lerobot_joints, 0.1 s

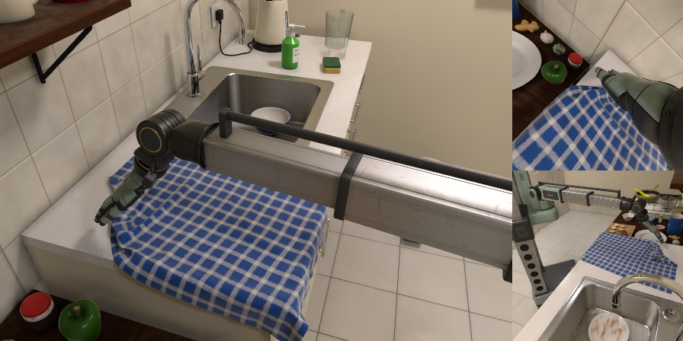R joints 53 90 210 211 7 -66 -16, 609 -683 962, -16 12 -98, 77 -60 -20, 30, tips 56 104 74, 27 143 96, 4 154 102, -18 145 97. Torso joints 669. Camera 680 -19 1564, -36 -72 -60, -89 45 0
{"j1.pos": 52.7, "j2.pos": 90.4, "j3.pos": 210.2, "j4.pos": 210.5, "j5.pos": 6.8, "j6.pos": -65.9, "j7.pos": -16.2, "grip.pos": 31, "thumb_x.pos": 56.0, "thumb_y.pos": 103.5, "thumb_z.pos": 74.2, "index_x.pos": 26.9, "index_y.pos": 143.1, "index_z.pos": 96.4, "middle_x.pos": 4.2, "middle_y.pos": 153.6, "middle_z.pos": 101.7, "ring_x.pos": -17.8, "ring_y.pos": 145.0, "ring_z.pos": 97.3, "t1.pos": 668.9}

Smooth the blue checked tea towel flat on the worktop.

{"j1.pos": 54.7, "j2.pos": 89.5, "j3.pos": 226.5, "j4.pos": 226.8, "j5.pos": 8.8, "j6.pos": -66.3, "j7.pos": -21.6, "grip.pos": 31, "thumb_x.pos": 56.0, "thumb_y.pos": 103.5, "thumb_z.pos": 74.3, "index_x.pos": 26.9, "index_y.pos": 143.1, "index_z.pos": 96.4, "middle_x.pos": 4.1, "middle_y.pos": 153.6, "middle_z.pos": 101.6, "ring_x.pos": -18.0, "ring_y.pos": 144.8, "ring_z.pos": 97.5, "t1.pos": 668.9}
